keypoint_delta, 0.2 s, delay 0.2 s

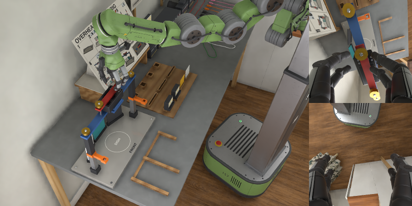R 800 1063 1473, 0 100 0, -84 0 55, 126, tips 18 -74 147, 18 74 147, -18 74 147, -18 -74 147. L -149 806 856, 0 100 0, 72 0 -69, 44, tips 18 30 146, 18 -30 146, -18 -30 146, -18 30 146. Base. Camera 1133, 0 73 68, 100 0 0

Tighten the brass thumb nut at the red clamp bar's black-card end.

R500500500m500500500r500500500 L517501496520500558478500442i500499500m500500500r500499500 B500500500
